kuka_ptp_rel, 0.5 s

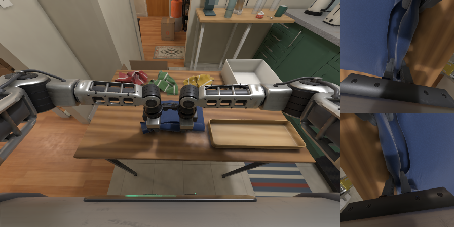R joints 69 26 -96 105 68 -81 -8, 369 -62 865, 0 -1 -100, 100 -2 0, 16. L joints 73 26 -100 104 70 -77 -9, 372 63 866, 0 0 -100, -100 1 0, 17. Torso joints 475. Base. Head 0 54. Camera 113 0 1338, 58 0 -81, 0 -100 0

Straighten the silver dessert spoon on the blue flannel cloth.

R: PTP_REL {A1 0.04, A2 -0.01, A3 0.13, A4 -0.18, A5 0.31, A6 -0.07, A7 -0.21}
R: GRIP(12.3)
L: PTP_REL {A1 -0.03, A2 -0.02, A3 -0.03, A4 -0.04, A5 -0.06, A6 0.05, A7 -0.06}
L: GRIP(14.9)
